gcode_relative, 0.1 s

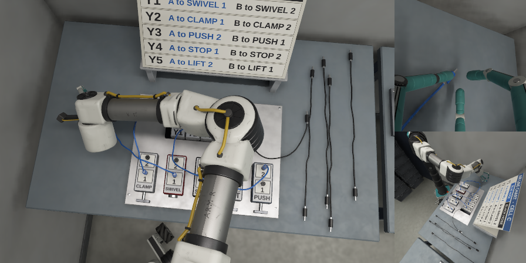R 654 -337 53, 67 -10 -74, 23 -91 34, 25, tips 0 -19 199, 16 9 200, -17 9 199. Base. Camera 148 -366 1083, 19 -15 -97, -64 -77 -1

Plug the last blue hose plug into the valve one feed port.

G91 G1 X1.0 Y0.0 Z-3.8 A0.0 B-0.3 C0.0 S25.0
